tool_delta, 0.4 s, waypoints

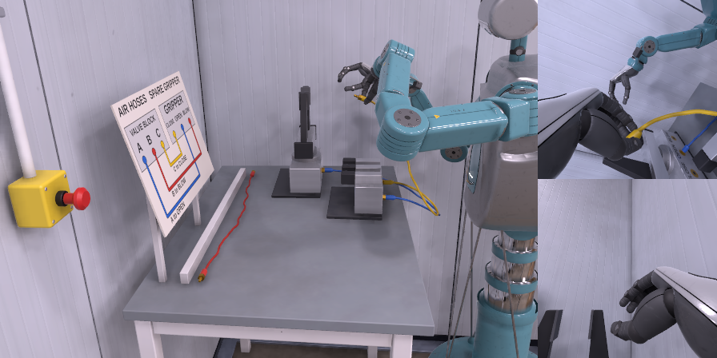R 241 308 1665, -90 34 -27, -43 -73 53, 26, tips 15 26 125, 21 67 126, 4 67 125. L 272 309 1421, -37 85 38, -19 34 -92, 9, tips 15 -34 124, 21 -58 125, 5 -58 125. Base. Camera 1520, -2 36 93, 100 5 0

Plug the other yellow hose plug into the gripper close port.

R500500500500500500499t500500500 L531415535506512499491t502485495i499509496m499504499
